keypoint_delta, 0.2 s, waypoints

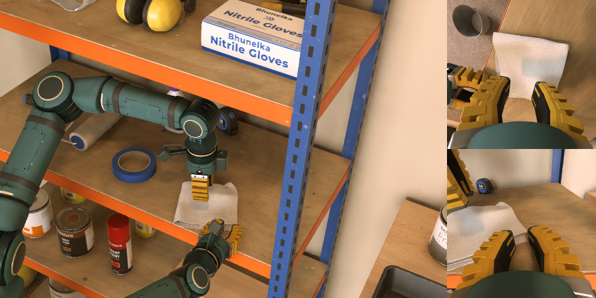R 50 1039 991, 41 14 90, 91 -3 -41, 20. L -6 977 1064, 5 100 0, 16 -1 99, 33. Camera 2006, 3 63 78, 100 -4 0

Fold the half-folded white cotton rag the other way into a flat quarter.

R500495499503502498495502503 L500500500500501496501501505
